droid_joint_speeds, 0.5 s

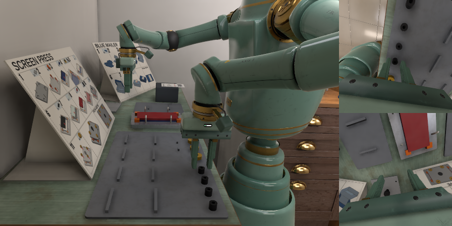R joints 79 24 -72 86 113 -122 101, 531 -114 112, -1 0 -100, 2 100 0, 63. L joints 39 81 -59 134 91 -90 -10, 308 339 33, 0 0 -100, 100 0 0, 26. Torso joints 302. Base. Camera 429 876 334, -6 -95 -31, -100 5 5

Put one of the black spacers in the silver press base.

[0.10, -0.16, 0.17, -0.81, -0.17, 0.07, -0.63, 0.45, -0.02, -0.01, -0.01, 0.00, -0.03, 0.01, 0.01, 0.73, 0.000, 0.000, 0.000, 0.000]
